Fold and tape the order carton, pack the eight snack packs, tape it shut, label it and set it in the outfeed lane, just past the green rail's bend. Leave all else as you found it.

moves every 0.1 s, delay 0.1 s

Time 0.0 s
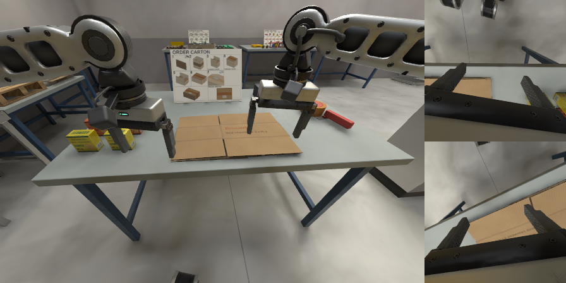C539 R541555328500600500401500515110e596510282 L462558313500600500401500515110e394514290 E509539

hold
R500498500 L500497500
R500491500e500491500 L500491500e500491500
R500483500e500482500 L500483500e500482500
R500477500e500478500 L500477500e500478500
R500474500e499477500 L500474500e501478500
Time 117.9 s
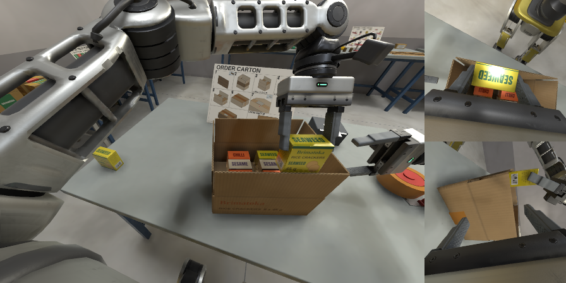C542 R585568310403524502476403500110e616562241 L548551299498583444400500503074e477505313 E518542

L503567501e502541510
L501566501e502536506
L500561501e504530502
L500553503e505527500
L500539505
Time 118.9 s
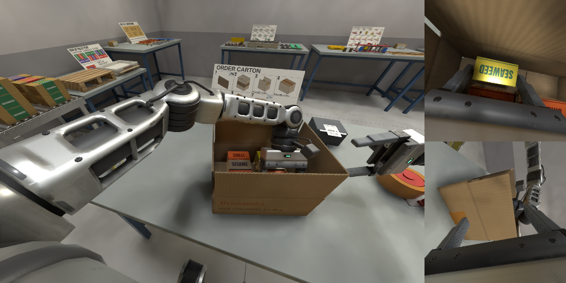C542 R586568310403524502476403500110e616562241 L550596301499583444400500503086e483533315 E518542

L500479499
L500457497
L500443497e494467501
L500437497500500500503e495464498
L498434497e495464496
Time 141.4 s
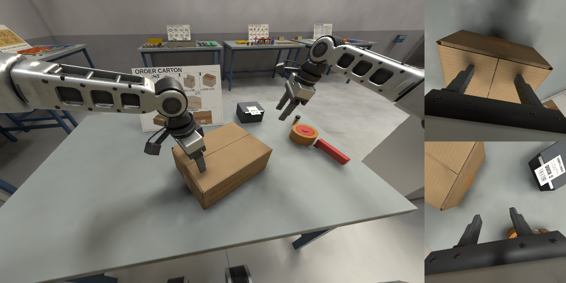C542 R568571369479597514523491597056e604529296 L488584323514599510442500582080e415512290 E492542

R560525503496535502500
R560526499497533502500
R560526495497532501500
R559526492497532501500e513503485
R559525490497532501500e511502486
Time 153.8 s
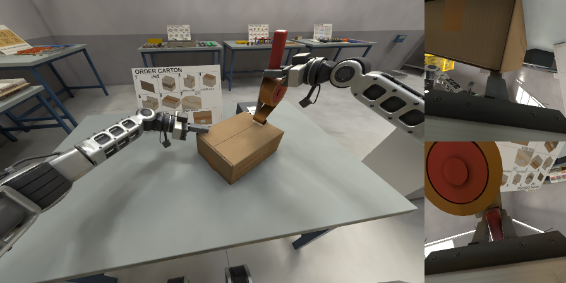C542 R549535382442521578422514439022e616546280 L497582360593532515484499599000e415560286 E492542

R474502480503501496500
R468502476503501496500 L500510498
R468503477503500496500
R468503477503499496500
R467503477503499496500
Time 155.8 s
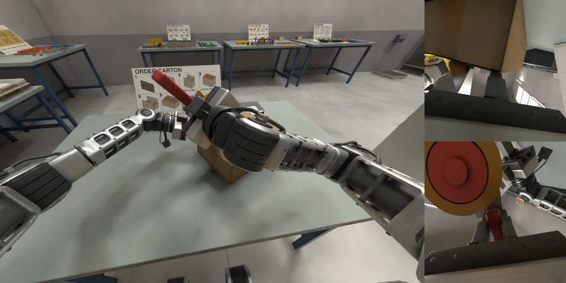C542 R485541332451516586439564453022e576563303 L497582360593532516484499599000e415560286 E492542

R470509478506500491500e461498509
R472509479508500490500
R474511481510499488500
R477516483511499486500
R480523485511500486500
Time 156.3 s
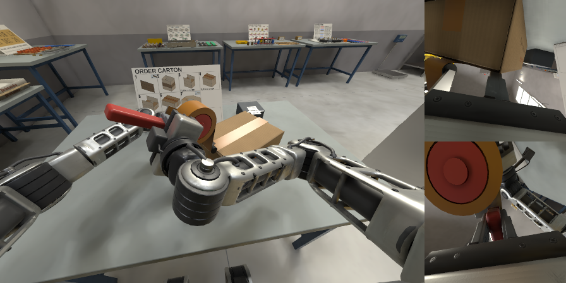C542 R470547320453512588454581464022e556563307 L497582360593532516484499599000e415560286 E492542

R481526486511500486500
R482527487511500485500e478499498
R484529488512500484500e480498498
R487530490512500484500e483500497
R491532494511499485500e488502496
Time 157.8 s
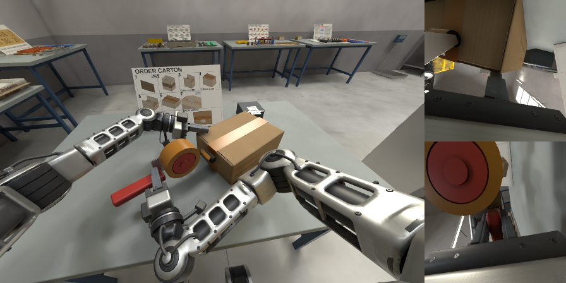C542 R459585312456500590499600500022e542568303 L497582360593532516484499599000e415560286 E492542

hold
hold
hold
R503484503495501507500 L492500500499500503515e493492500
R505469505488501515500 L484490500499500503530
R506461506486500518500e513491507 L482480501
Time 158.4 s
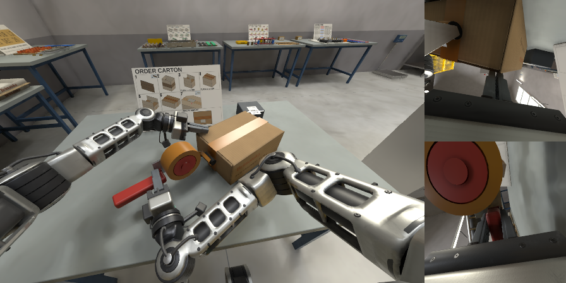C542 R459586312456501590498600499022e542569302 L497582359593532515484499599003e414559286 E492542

R508460506487500518500e514491507 L484477500
R512459509486500519500e518493506 L489485500
R516458512485500520500e521495505
R518456512485500520500e521494504
R519455511486500519500e520494504
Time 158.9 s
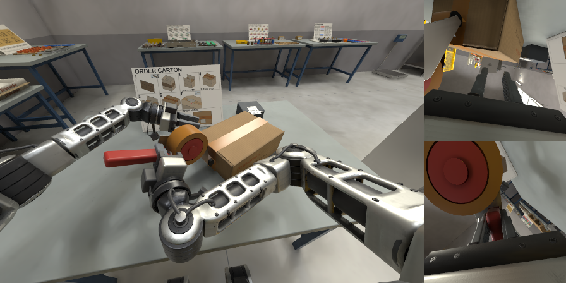C542 R465563317454512588460586468022e552566305 L488574360593535515484500599030e409555285 E492542

R520454510488500518500e517492504
R523454510489501516500e515491504
R527452514490501514500e518488505
R532453519492500512500e525486504
R538459525493500510500e535488500
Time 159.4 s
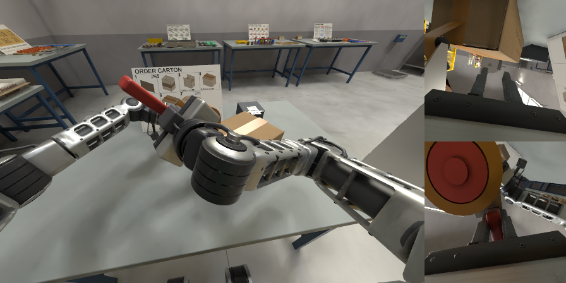C542 R477538323450518585435557449022e562562307 L489574360593534515484500599030e409555285 E492542

R543467530494500509500e542492493
R546477534495501509500e550498486
R549486537494501509500
R550490539494500508500
R550491538494501508500
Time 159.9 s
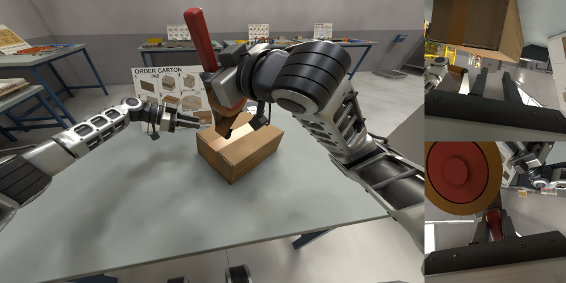C542 R498524338446520582427539443022e585559301 L489574360593535515484500599030e409555285 E492542

R549490538493503509500
R548490538491506511500 L503500499497500501508
R549489539485512515500 L520499493481499505500
R551490539478519520500 L538498486466497511507
R554492537476523523500 L543499483460492516500e527464523
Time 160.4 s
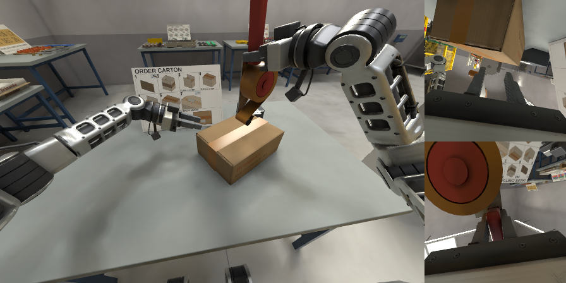C542 R528518361448524582417508445022e601557292 L492574358591539511483511598038e411552287 E492542

R554495534476525524500 L538501483460488520508e531462520
R554499530476526524500 L530502484464484523500e533461517
R554503526476528525500 L525504485468480525507
R554509522477529525500 L519505488472476526500
R553513518479529525500 L515506490476473527507
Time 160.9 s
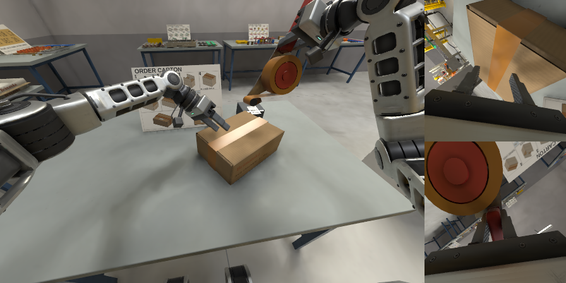C542 R557517379472546584412452497022e598549298 L511574350570571493447557563060e428532297 E492542

R551520512480530524500 L509506493481469528500
R549526507480531524500 L504506496486466528507e538472499
R546531502481532524500 L500504499492464527500e536472495
R544536499482533523500 L498503502497462525506e536477493
R542541495482533522500 L495501504503461523500
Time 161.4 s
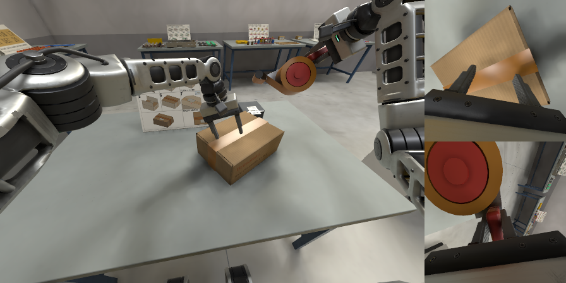C542 R582528385490566574453431555022e597547299 L516577347534594494406534507074e449517298 E492542

R539545492483534522500 L493499506507462521504
R536549488484535522500 L493500505508467517500
R533552485484535521500e505511493 L494505504507475512500e518506497
R529554482484535519500e505513491 L496515503505486506500e506515503
R525555479486535518500 L497522500
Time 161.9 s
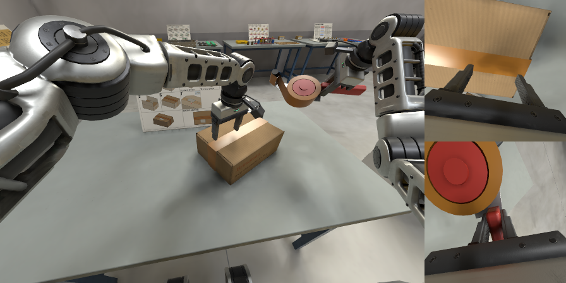C542 R606556380499587550534453582022e598552296 L512578349491599513419500442084e464512294 E492542

R521556477487534517500 L488515494500503500500
R520556476487534516500 L477505488500507500500
R516555477487532514500 L470505484499508500500
R513554479489529512500 L469505483499508500500
R508549487493518508500 L469505483499508500500e463485497
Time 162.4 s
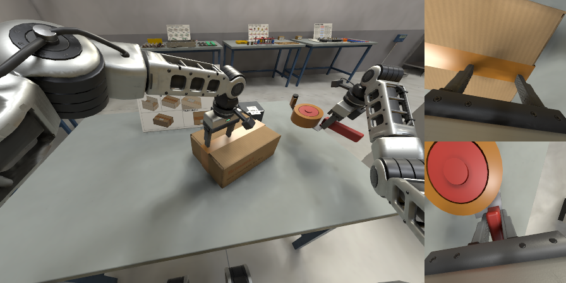C542 R617584369497596528584487552022e599562291 L506583346490598515418500443083e453511296 E492542

R503542495497507503500 L469505484499508500500
R500528499500502501500 L469505484499508500500
R500516500 L468505483500508500500
R500505500 L468505483500508500500
R499501501501499501528 L469505483499508500500
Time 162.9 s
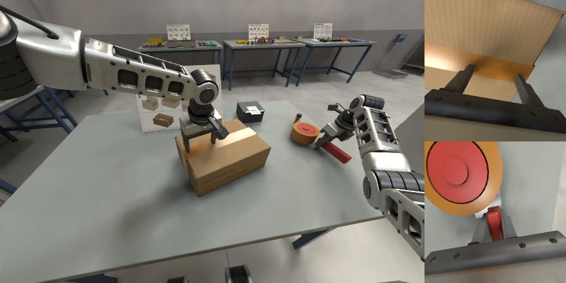C542 R620608364494598520595500531022e597568288 L489583337493598517410500457083e434504294 E492542

R499499501 L469505483499508500500e469493489
R500500500500500500500 L471502483499508499486
L482487484500505493500
R499500500 L495471485501503484460
L502469480502503473465
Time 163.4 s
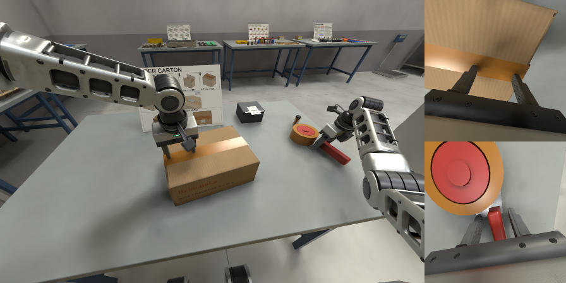C542 R620608364493598520595500532050e597568288 L475582329499599517405504469069e417501287 E492542

L504476473503504464461e433520460
L503481470503504460500e434533453
L504481472503503462500
L502487483502502476500
L501495494501501491500
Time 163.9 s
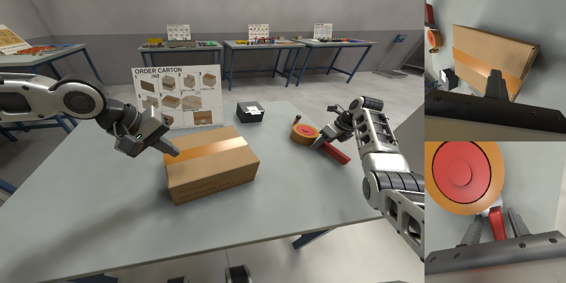C542 R620608364493598520595500532050e597568288 L477568316557579521424561476000e386512266 E492542

hold
hold
hold
hold
R500477500500500500493
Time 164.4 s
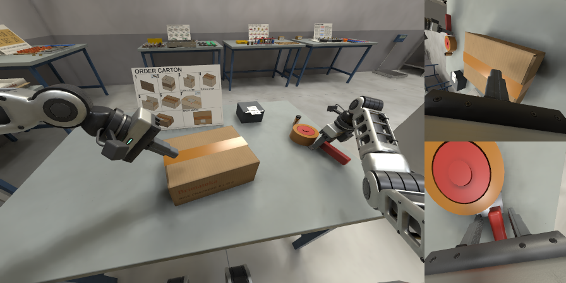C542 R620608364493598520595500532050e597568288 L477567314564574521429567477000e383515263 E492542

R500455503501499499489e506485505
R497450515507494491500e504486507
R492458529512487483500e498492507
R482464541518481477500
R472467547521476474496
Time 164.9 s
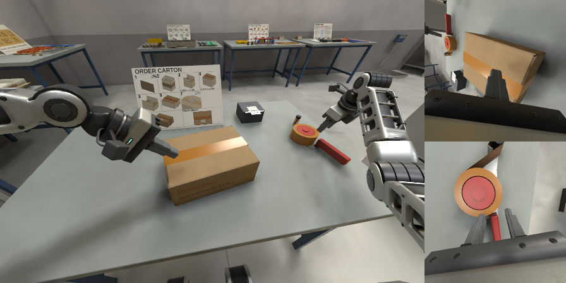C542 R618587373507594533588479543039e598563291 L477567314563574521429567477000e383515263 E492542

R461472545522473475500
R453475540522472477500
R445480532521472479500
R439485524520472482496e495514493
R436490516518472485500e497514491
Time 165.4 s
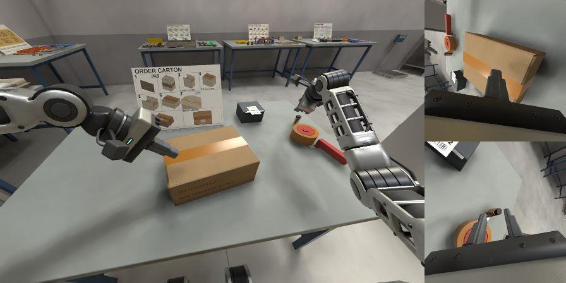C542 R593573395516566573539428557031e593569291 L477567314563574521429567477000e383515263 E492542

R434494509517473486500e497514491
R433498502516473488500e497514490
R437500496514475490500e498511491
R461501496508485494500
R487501498
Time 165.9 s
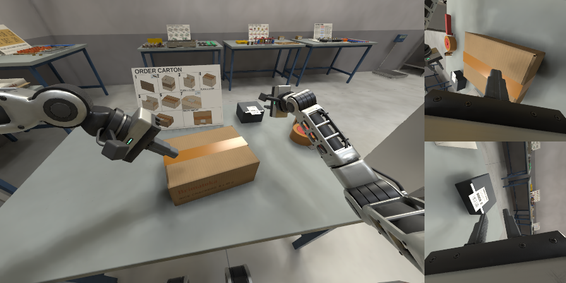C542 R559571397488541590495409541031e591576286 L477567314563574521429567477000e383515263 E492542

hold
hold
hold
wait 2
R501499500
hold
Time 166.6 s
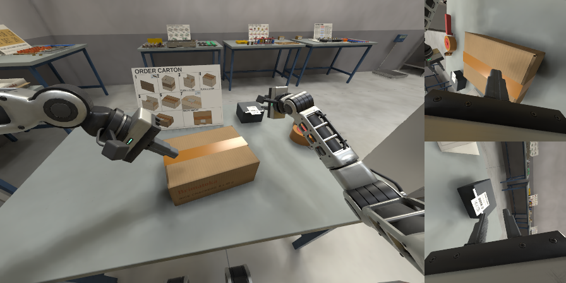C542 R558571397487541590494409540031e591576286 L477567314563574521429567477000e383515263 E492542

hold
hold
R499520507
R498540514
R497546518
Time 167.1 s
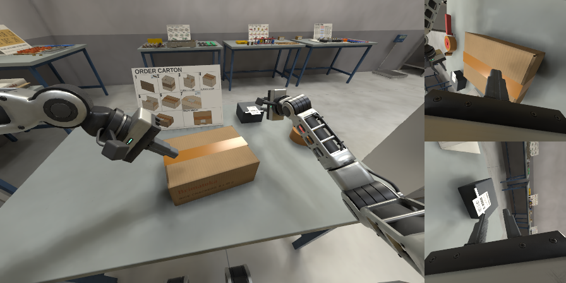C542 R558577399487541590494409541031e590577286 L477567314563574521429567477000e383515263 E492542

R497537518
R497523519
R497511518
R498503511
hold
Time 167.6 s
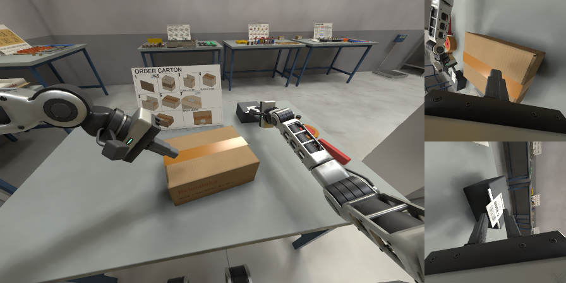C542 R556590409487541590494409540031e582579289 L477567314563574521429567477000e383515263 E492542

hold
R500500500500500500469
hold
hold
hold
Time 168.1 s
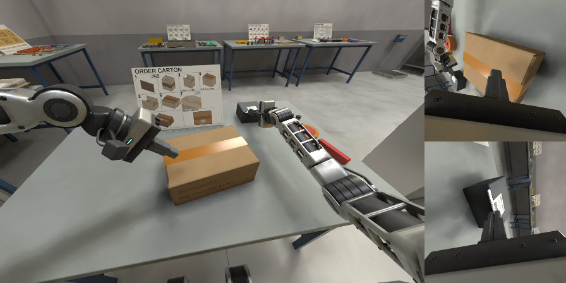C542 R556590409487541590494409540000e581578290 L477567314563574521429567477000e383515263 E492542

hold
hold
hold
hold
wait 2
R499491500 L506502503500499500500
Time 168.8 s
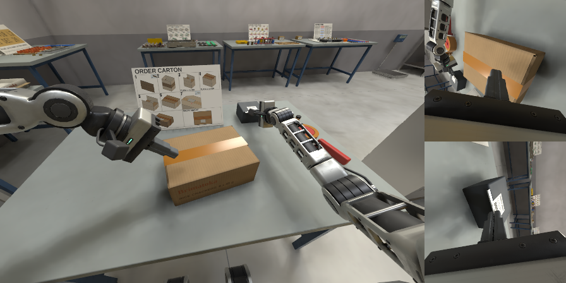C542 R556590409487541590494409540000e581578290 L477567314563574521429567477000e383515263 E492542

R500480498e507494502 L512505505500498500500
R501472491 L510504503
R500469485500498500500 L503501501
R486465483500493498500
R469463484501487497500
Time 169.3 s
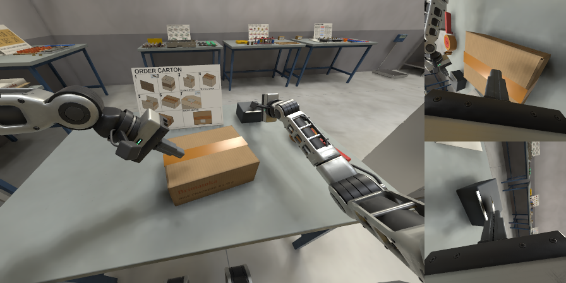C542 R556580405486541590494409540000e585576290 L480568315563575522429567476000e385514266 E492542

R455464485501481495500
R446466484501477493500e501481514
R442468479500475492500e499480515
R443472472500473492500e497481515
R444479464499471491500
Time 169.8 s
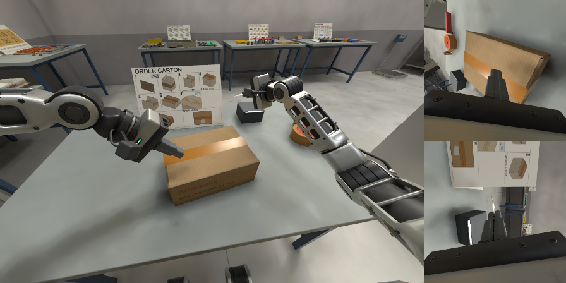C542 R535562397463542583474410534000e587568295 L480568315563574522430567476000e385515266 E492542

R448485456498469489500
R453493448498467488500
R459500442497466488500
R468509437494466488500
R478514433493467489500
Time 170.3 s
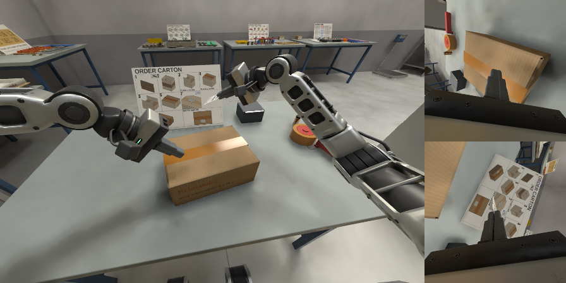C542 R505554371432556547440420509000e585561301 L480568315563574522429567476000e385514266 E492542

R488519430491467490500
R497521430489468491500
R506521430487470494500
R511519435487473496500
R509511460491483497500
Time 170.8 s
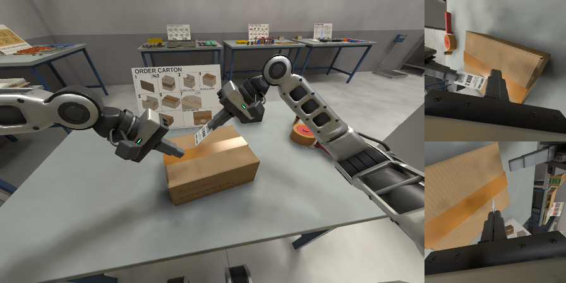C542 R500563333431572493431431481000e586562299 L480568315563574522430567476000e385515266 E492542

R503504486
hold
hold
hold
hold
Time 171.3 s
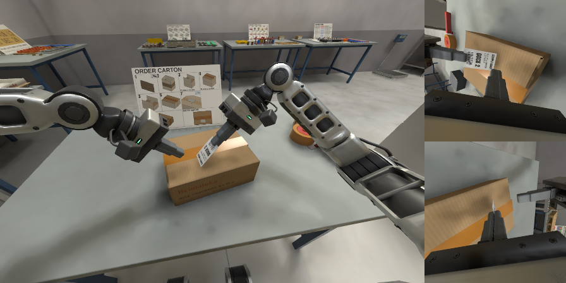C542 R502566323435572477432431476000e587564298 L480568315563574522430567476000e385515266 E492542

R500510500 L504501501
R500519500 L508503503
R504520501 L509504503
R508517503 L508504503
R508515503 L508504503
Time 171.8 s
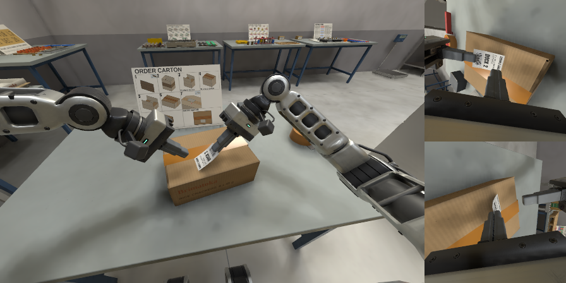C542 R503573323435572477432431476000e588567296 L483569316563574522430567476000e387514268 E492542

R507516503 L509504503
R505516502 L509504503
R503514501 L510505503
R502508500 L517514506500499500500e517498517
L524522509e523500523
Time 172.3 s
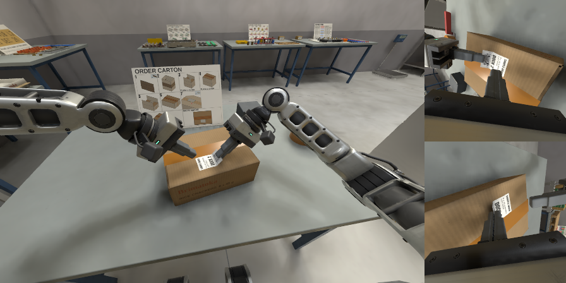C542 R505580324434572477433430476000e590570292 L489572318563574522430567476000e391514273 E492542

L522523508e522504521
L514519505e513505513
L506513503
L502509501
hold
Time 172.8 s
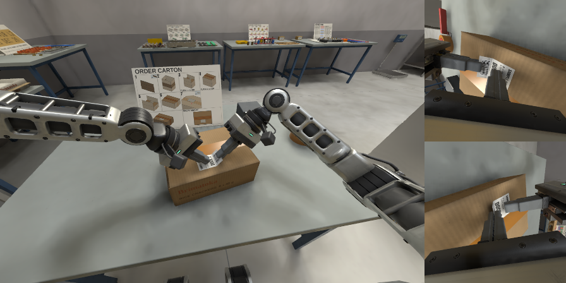C542 R505580324434571477433430476000e591570292 L497582321563574522430567475000e400516282 E492542

R501503501500500499514 L500503500
R499501500
R497497500500500498511
R501490501500500499500
R507486503
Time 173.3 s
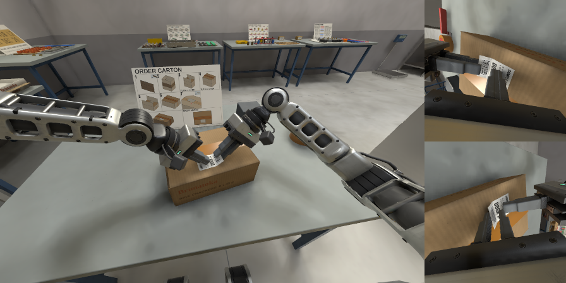C542 R505580324434572477432431476016e590570292 L497582321563574523430567476000e400516282 E492542

R511484504
R511484504500500500508
R511480504 L502500501
R512477504500500500506 L504496502
R512475505 L506493502
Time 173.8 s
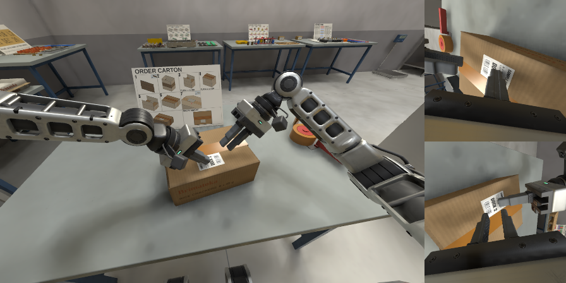C542 R511570326434572477432430476030e592565294 L497582321563574522430567475000e400516282 E492542

R513474505499500500505 L506493502
R513474504 L507496502
R512474504500500500505 L508501503
R512474505 L509503503
R512476505 L508503503
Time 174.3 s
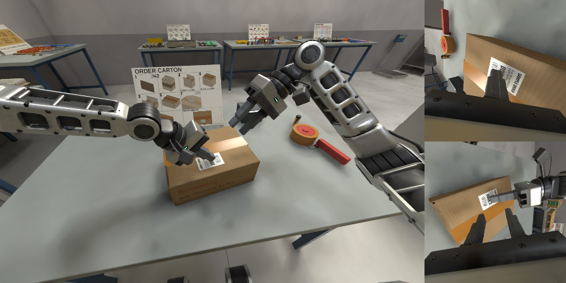C542 R517556328434572477432430476040e594558297 L501580323563575522430567475000e403515284 E492542

R508485502 L505505502
L502506501
R500500500 L505499502
L510492504e509494504
L514495505e512494506
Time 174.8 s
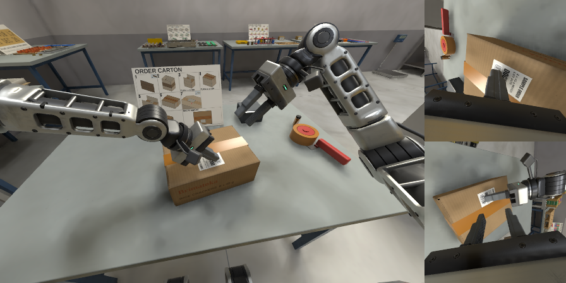C542 R520550329434572477432430477040e594555298 L505581324563574522430567475000e406516286 E492542

L513502505e512500507
L508507503e510503506
L503508501
hold
hold
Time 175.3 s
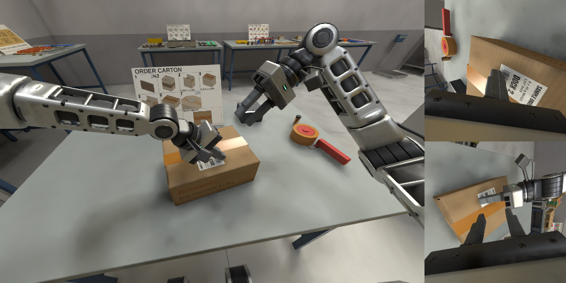C542 R520550329434572477432430476040e594555298 L509582326563574522430567476000e412516289 E492542

L500503500
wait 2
R502513509507501495522 L494485499500500502510
R503526517515502490540 L485469498501500504537
R504530519518502489535 L471474499503499510500
R504530519518502489526 L458490499504498516532e488473483
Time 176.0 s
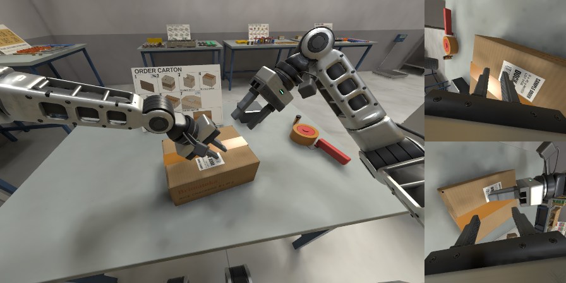C542 R521556333440578486427438470078e594555298 L506576325561576523428565476036e409512287 E492542

R505530519517503489500 L452498500505497519500
R504529517516503490505 L451499500506497520534
R502526512512502493500 L450500499506497520500
R500523506506501496500 L453502499505498519512e493483484
R498521502503501498500 L467511500504498514500
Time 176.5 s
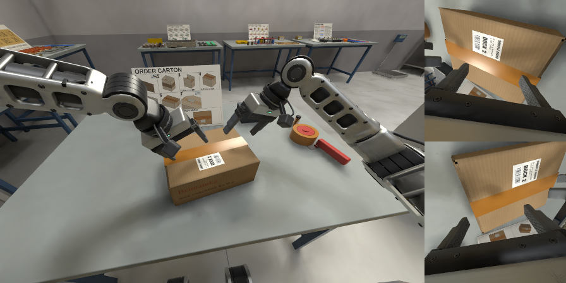C542 R523572342455588513416463459109e597558295 L481573325532589534411540477100e402500277 E492542

R496520500 L483521502502499508500
R496519499500500500500 L495527502500500504500
R496518498 L501526502
R498511499 L502517500
hold
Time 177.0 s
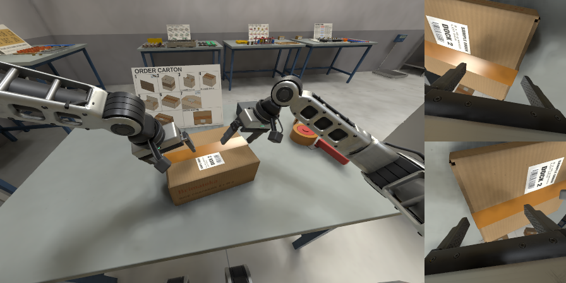C542 R521582342457589516415466459109e597562292 L472583325518591537407528477110e403501279 E492542

R500500500
hold
L501500501
R497500499 L505500502
R494500498 L509500503
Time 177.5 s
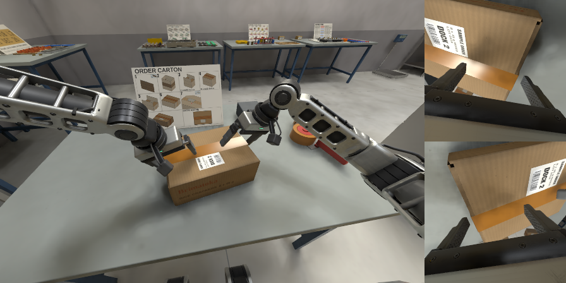C542 R521583342457589516416466459109e597562292 L473585326518591537407528477110e404502279 E492542

R492500497 L510500503
R493499497500500500497 L510499503
R496495498 L507494502e507494502
R495490499 L505488503
R492484500500500502497 L501479507502502499500
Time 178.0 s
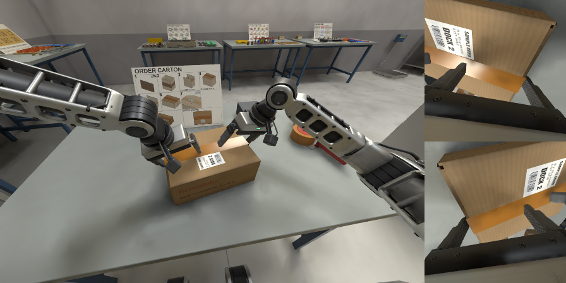C542 R519583341458590516414468460109e595563293 L476584326516592536406526476110e408501282 E492542

R490480502 L497474513502504498500
R487477507500502502497 L492475521501506498500
R483478511500504502500 L488479527501507498500
R478482517500505502497 L485484532502508498500
R475486521500507502500 L483487534502509498500
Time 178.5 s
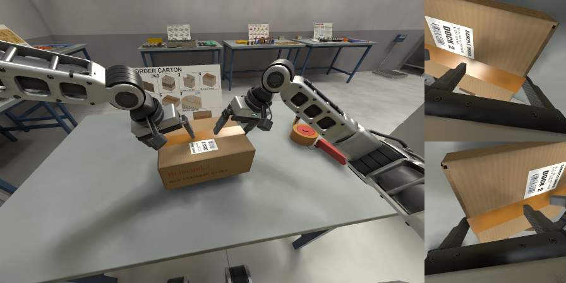C542 R515573346460590519412468465105e590559299 L470574336519592535405526483110e404500278 E492542

R473487522500508502500 L483488535501509498500e496511502
R474488521500507503500e476489514 L485489532501508498500e499509504
R482492513500504503497 L493492520502506498500
L501495507
hold
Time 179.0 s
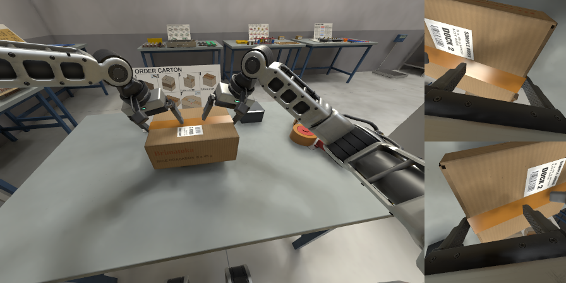C542 R506569356463590523408468477105e579554306 L461570350523592533404526495110e401505279 E492542

hold
R494498498501499502497 L506497501501501498500
hold
R494498498500499502497
hold
R494497498500498503497
